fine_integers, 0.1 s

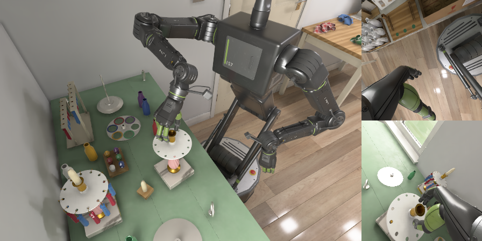R 504 9 1025, 0 -1 -100, 99 14 0, 46, tips 15 16 124, 24 77 125, 6 78 125, -10 41 66, -22 39 59. L 85 269 698, -78 7 -62, -62 -19 76, 96, tips 15 12 123, 21 -106 124, 4 -106 125, -13 -107 122, -28 -104 102. Base. Camera 830 400 1630, -48 -49 -73, -71 70 -1
50390,924,102543,20495,23713,-168,4598,1511,1638,12442,2360,7706,12515,584,7766,12508,-1029,4097,6571,-2159,3928,5929,8468,26873,69776,18692,-15853,-9622,9600,1505,1199,12309,2109,-10566,12423,399,-10620,12530,-1253,-10691,12154,-2813,-10437,10222,0,0,0

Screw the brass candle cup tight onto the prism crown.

50319,989,102542,20497,23714,-162,3747,1512,2125,12444,2359,7301,12515,584,7267,12507,-1031,3999,6596,-2165,3953,5929,8461,26857,69784,18704,-15853,-9631,9600,1505,1199,12309,2109,-10564,12424,399,-10618,12530,-1253,-10690,12154,-2813,-10437,10222,-7,-4,-3
